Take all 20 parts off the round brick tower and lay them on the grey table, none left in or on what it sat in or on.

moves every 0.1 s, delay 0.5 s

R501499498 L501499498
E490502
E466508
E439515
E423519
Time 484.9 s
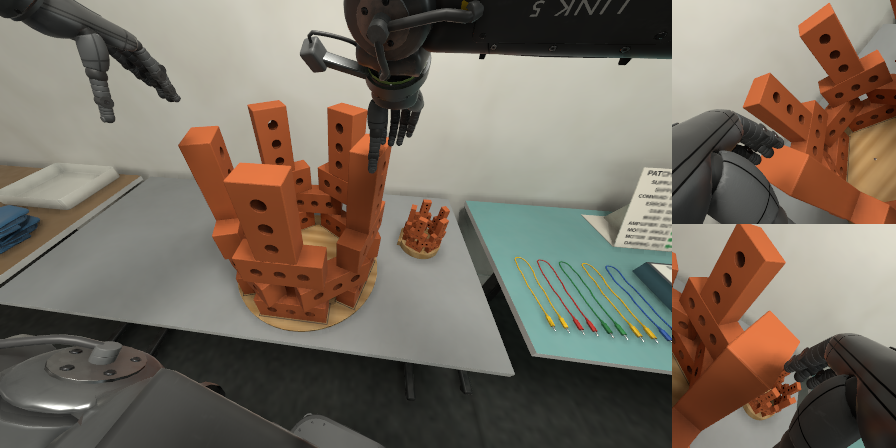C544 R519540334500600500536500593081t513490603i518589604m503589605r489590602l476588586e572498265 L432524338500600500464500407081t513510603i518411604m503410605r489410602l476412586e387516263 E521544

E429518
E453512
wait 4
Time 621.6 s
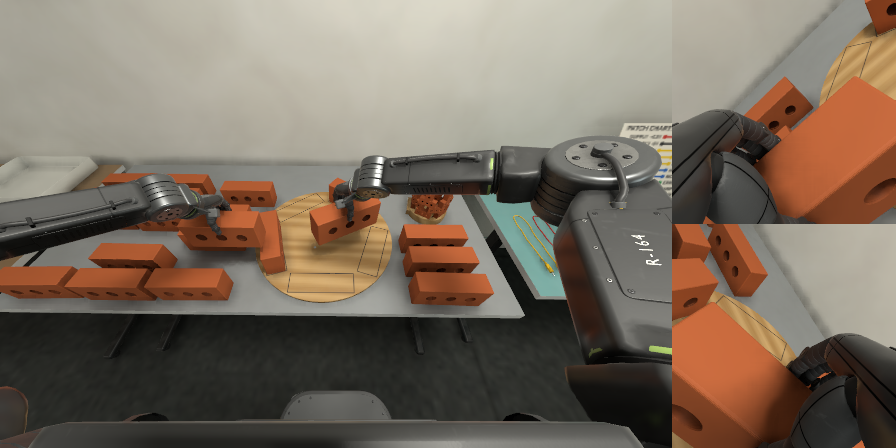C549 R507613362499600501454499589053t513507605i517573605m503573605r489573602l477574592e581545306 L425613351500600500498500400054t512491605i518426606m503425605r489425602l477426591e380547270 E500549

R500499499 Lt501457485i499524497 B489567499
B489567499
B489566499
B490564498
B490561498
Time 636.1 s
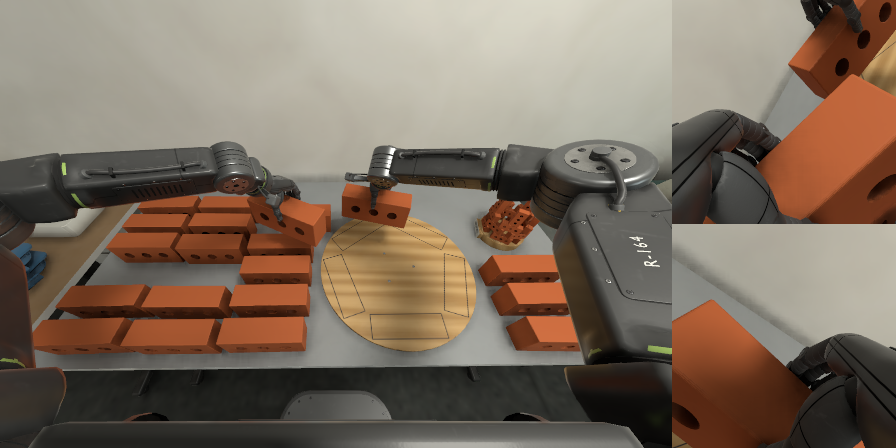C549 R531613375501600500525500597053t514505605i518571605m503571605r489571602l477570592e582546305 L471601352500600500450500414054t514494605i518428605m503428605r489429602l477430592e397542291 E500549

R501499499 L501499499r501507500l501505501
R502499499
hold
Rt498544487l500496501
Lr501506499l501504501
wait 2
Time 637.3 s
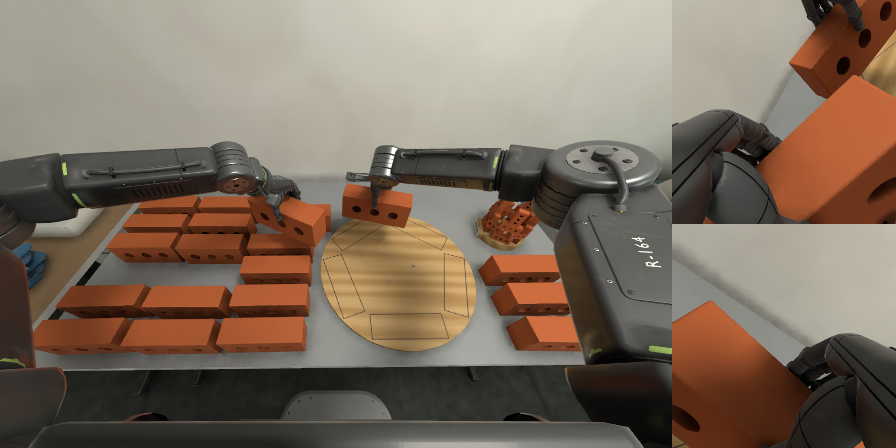C549 R532613375500600500525500597054t512505604i518571605m503571605r489571602l477571592e583546305 L471601353500600500450500413054t513495605i518428606m504428605r490429602l478430592e397542291 E500549

Rt501544488l501496500 B485544501
B482551501
B480557501
R499499498 Ll500503500 B479562501
B478566501
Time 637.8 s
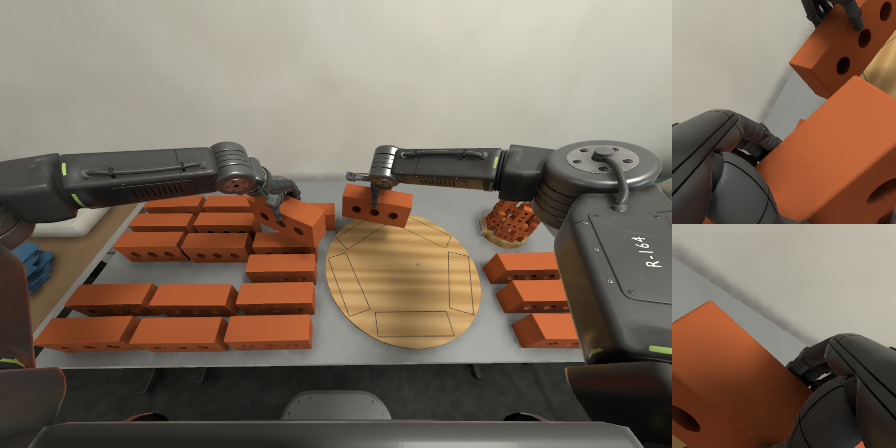C549 R531613375499600500525500597054t512505604i518571605m503571605r489571602l477571592e581546305 L470601352500600500450500413054t513495605i518428606m504428605r490429602l477429592e395542291 E500549

Rl500495501 B477567501
Lt501457488r500506500l501505501 B477567501
B477567501
B478565501
B479561501
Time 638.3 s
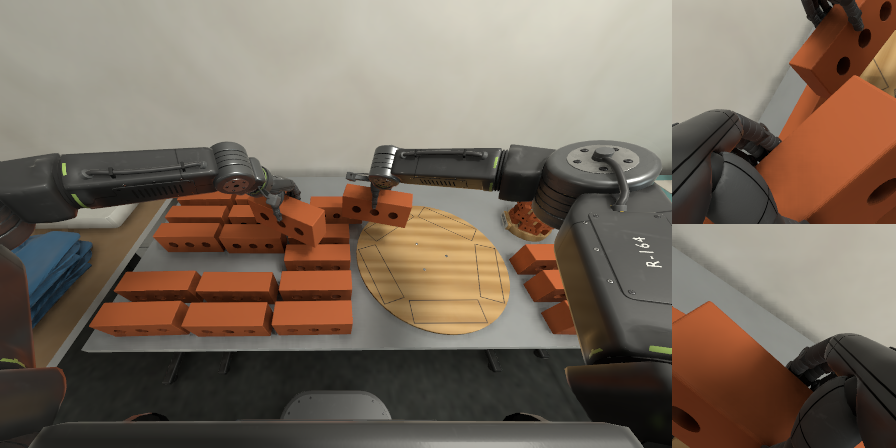C549 R531613375500600500525500597054t512505604i518571605m503571605r489571602l477571591e582546305 L471601352500600500450500413054t513495605i518428606m504428605r490429602l478430592e396542291 E500549

Ll500503501 B481555501
Rt502544488l500496501 B483549500
B486542500
B488534500
B491524501
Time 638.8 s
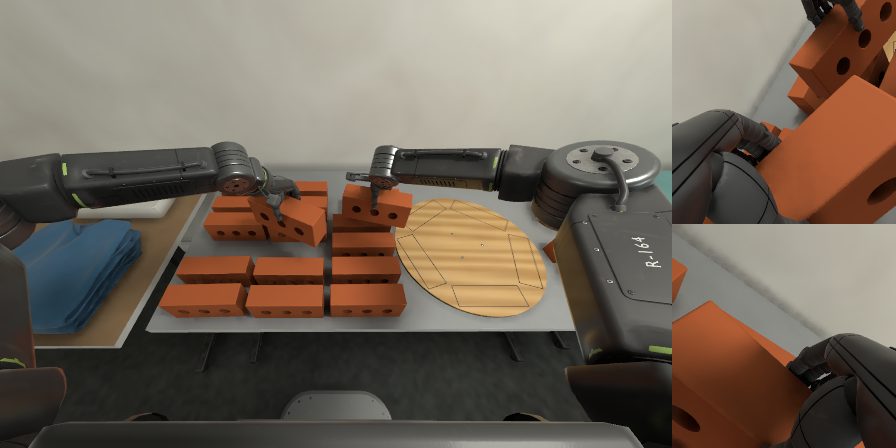C549 R532613375500600500525500597054t512505604i518571605m503571605r489571602l477571592e583546305 L471601352500600500450500414054t513495605i518428606m504428605r489429602l478430592e397542291 E500549

Rr501494499l501497500 B495515501
hold
hold
hold
hold
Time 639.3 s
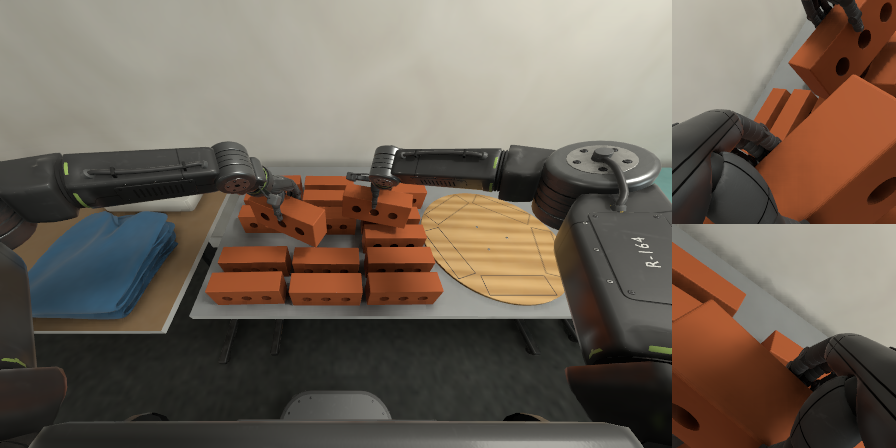C549 R532613375500600500525500597054t513505605i518571605m503571605r489571602l476570592e584546305 L471601353500600500450500414054t513495605i518428606m504428605r489429602l477429592e398542292 E500549

hold
hold
hold
hold
hold
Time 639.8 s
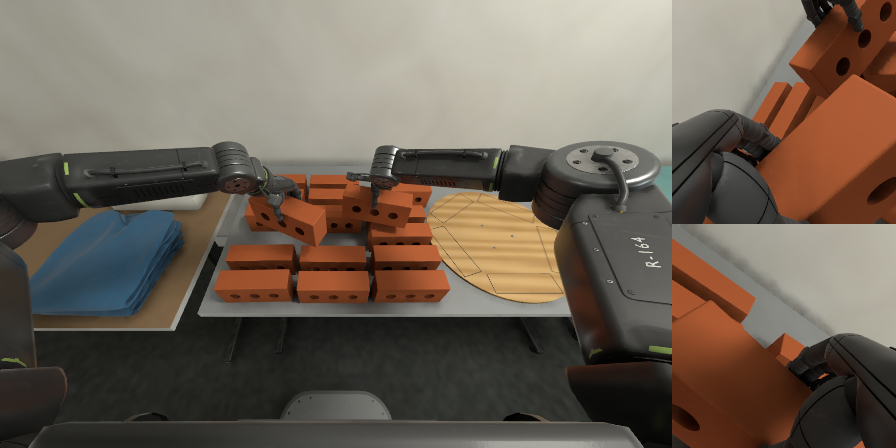C549 R532613375500600500525500597054t513505605i518571605m503571605r490571602l477571592e582546305 L471601352500600500450500414054t513495605i518428606m504428605r489429602l477429592e397542291 E500549

hold
hold
R491499497500498500500 L493502503500497500500
R480499495500496500500 L485507508500494500500
R465499492500493500500l500496501 L474514516499490500500
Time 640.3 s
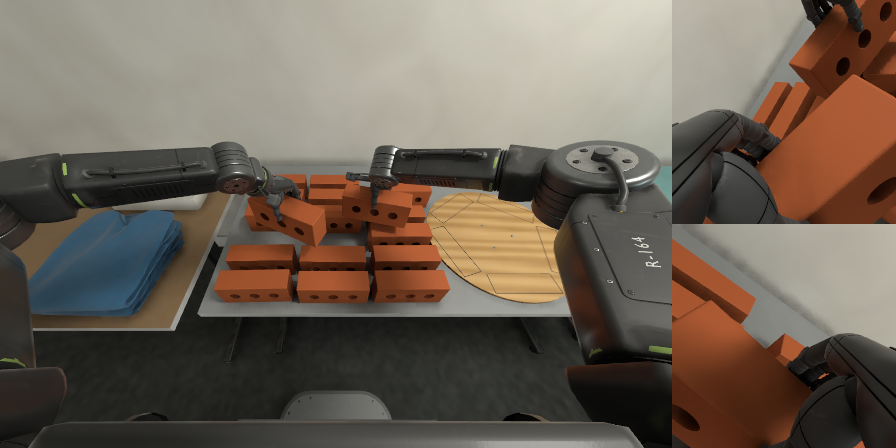C549 R532613375500600500525500597054t513505605i518571605m503571605r490571602l477571592e583546305 L471601352500600500450500414054t513495605i518428606m504428605r489429602l477429592e397542291 E500549

R454499490499491501500 L465520521499487500500
R444500488499489501500e466501510 L460526524499485500500
R441503487499487501500 L459532525500483501500
R444514488499487500500 L461539523500482501500e503516504
R453528490499487501500 L465546520499482501500
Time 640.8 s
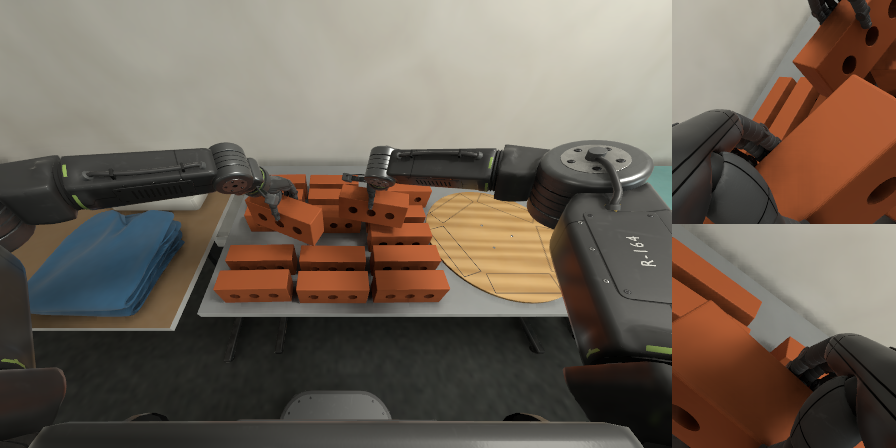C549 R526613374500600500521500598054t513505605i518571605m503571605r490571602l477571592e579547306 L467604355500600499455500411054t513495605i518428606m504428605r489429602l477429592e396544291 E500549

R470543493500491501500 L474551515499482501500t502457488i499524495r500506499l502503500
R486552495500494501500 L482553511499483501500
R497554497e487532499 L491550506500487501500
R501551498 L497546502501492501500
R502543499 L500539499501496500500r500506499l500503501
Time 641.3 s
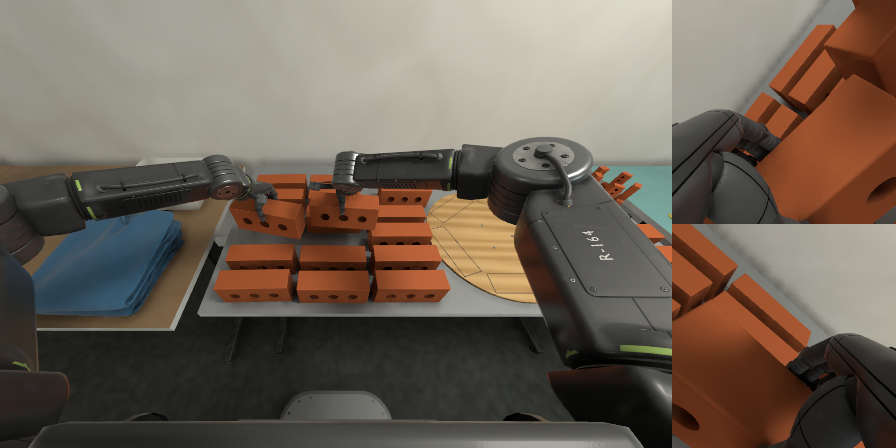C549 R505615370500600498505502600054t513505605i518571605m503571605r490571602l477571592e569548309 L452616365500600498475498403054t513495605i518428606m504428605r489429602l477429592e396548290 E500549

R502536499 L501533498
R502527499 L501525498
R502519498 L501517499
R501510498 L501509499
R501504499
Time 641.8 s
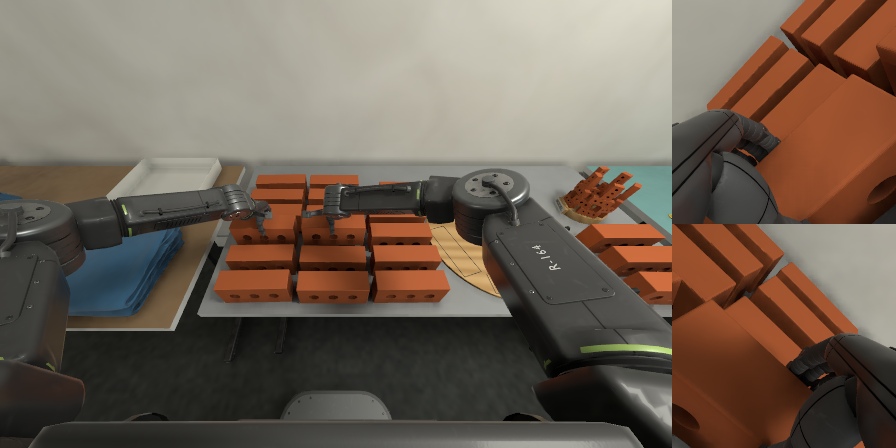C549 R499637369499600497498503600054t513505605i518571605m503571605r490571602l477570592e560560310 L445637369500600497494497400054t514495605i517428605m503429605r489429602l478430592e400559293 E500549

hold
hold
Lt500456488r501506500l500502500
hold
R501500499t500524497i500487499m500494499r500497500l500499500 Lt499477497i500512499m500507499r500503500l500501500
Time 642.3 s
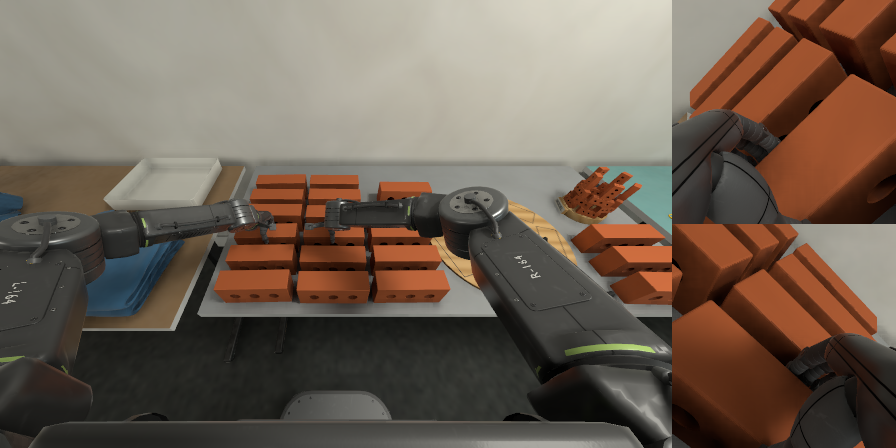C549 R499646369499600498498502600054t513505605i518571605m503571605r490571602l477570592e558568309 L445646369501600497495497400054t514495605i517428605m503429605r489429602l478430593e402565294 E500549

R501499499t500501500i500500501m500499500r500500501l500501500 Lt501500500i500501500m500501500r499500500l500500501
Rt500499500i500501500m500501500r500501500 L501498500t500501500i500499500m500499500r500499500l500499500
R501498499t500499500i500502500m500502500r500502500l500501500 L501497499t500501500i500498500m500498500r500498500
R501494499t500499500i500502500m500502500r500502499l500502500 L501493499t500501500i500498500m500497500r500497500l500498499e501494502
R501486498t500499500i500503500m500503500r500503500l500501500 L501486499t500501500i500497500m500497500r500497500l500498500
R501474498t500492499i500508500m500509500r500509500l500506499e505483503 L501474498t499507499i500492500m500492500r500492500l500493498
R501459498t500490499i500511500m500514500r500514500l500510496e508474504 L501459498t499510500i500488500m500487500r501487500l500489496
R501446493t500488499i500510500m500514500r500514500l500511496e512466504 L501446493t499512499m500486500r501486500l500489496
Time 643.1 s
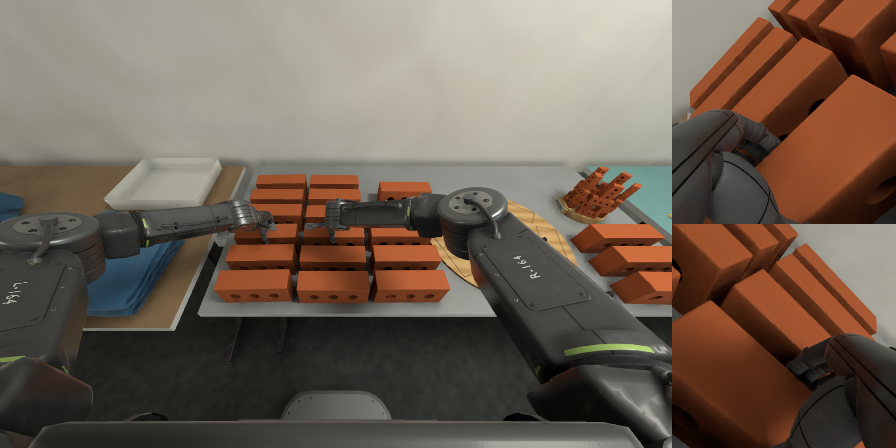C549 R499646369499600498498502600057t513503604i518572606m503572605r490572602l477572592e558568309 L445646369501600497495497400057t515498604i517428605m503428605r488429602l478429593e402565295 E500549

R501437486t500493499i500508498l499510495e517461502 L501437486i500493499
R501437477l500506497e520461500 L501437476t499503499i500497499r500495500l499493497e487478491
R501441468l500504498e520464497 L501441468l499495498e478474479
R501452465e517470496 L501452465e480478479
R501465468 L501465468
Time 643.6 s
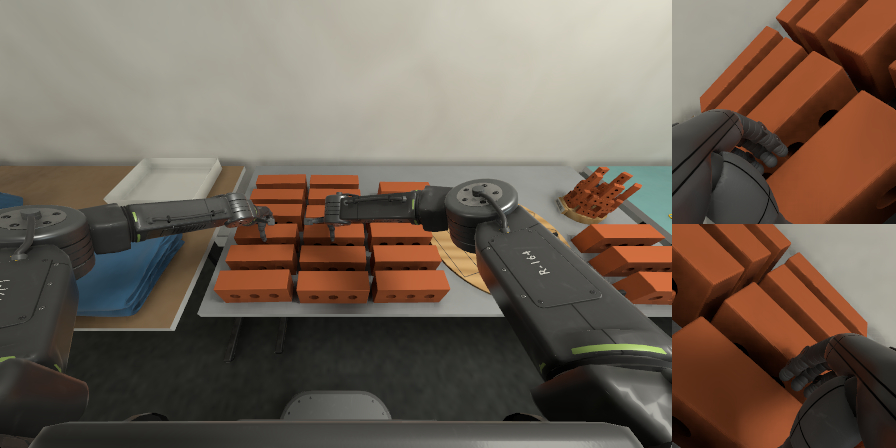C549 R499639369499600498498502600073t513496604i518581606m503581605r490581602l477578591e560563310 L445639369501600497495497400072t514504604i517418605m503419605r489420602l478424591e400561294 E500549

R501478477 L501478476
R501489487
hold
hold
hold
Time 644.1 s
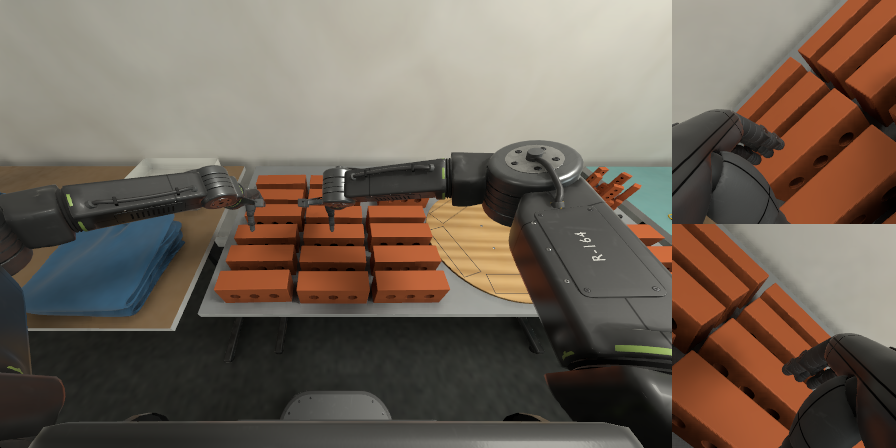C549 R499615360499600499498501600081t513489603i518586605m503590605r490590602l477588586e568547310 L445615360500600498495498400081t513511603i517413605m503410605r489410602l477413586e391549286 E500549

R501499498
hold
hold
hold
L501499499
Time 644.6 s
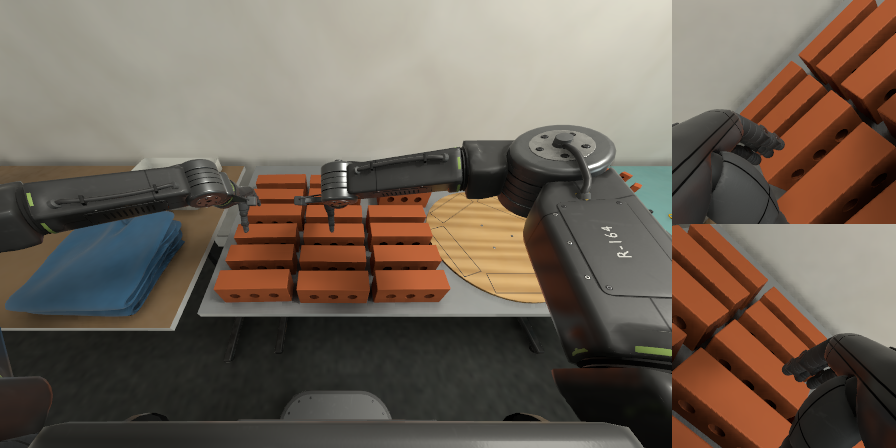C549 R499609354499600498498502600081t513489603i518586605m503590605r490590602l477588585e570543309 L445609354501600497495497400081t513511603i517413605m503410605r489410602l477412586e388546283 E500549

hold
hold
hold
hold
hold
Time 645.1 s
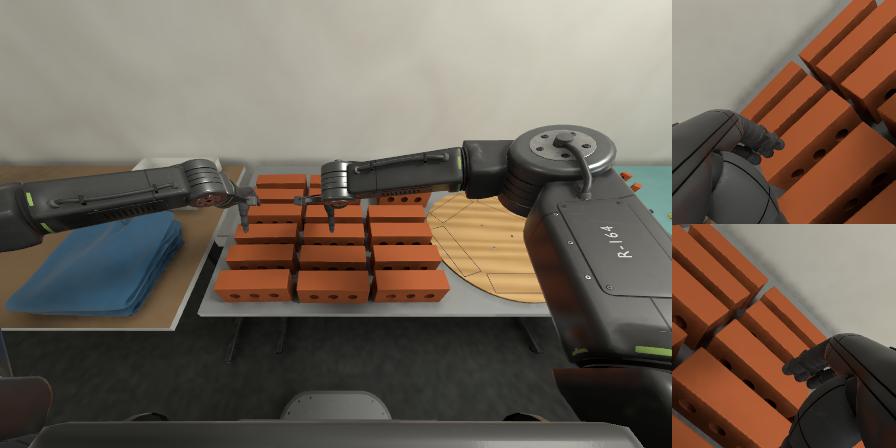C549 R499609354499600498498502600081t513489603i518586605m503590605r490590602l477588585e570543309 L445609354501600497495497400081t513511603i517413605m503410605r489410602l477412586e388546283 E500549

hold
hold
hold
hold
hold
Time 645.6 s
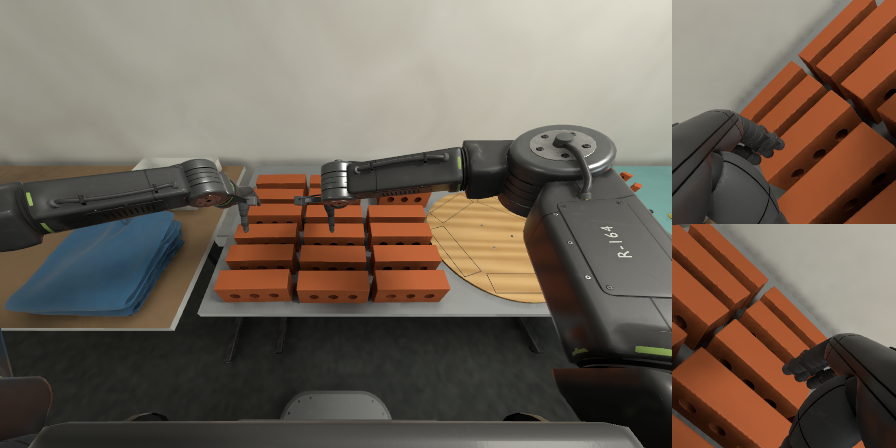C549 R499609354499600498498502600081t513489603i518586605m503590605r490590602l477588585e570543309 L445609354501600497495497400081t513511603i517413605m503410605r489410602l477412586e388546283 E500549

done
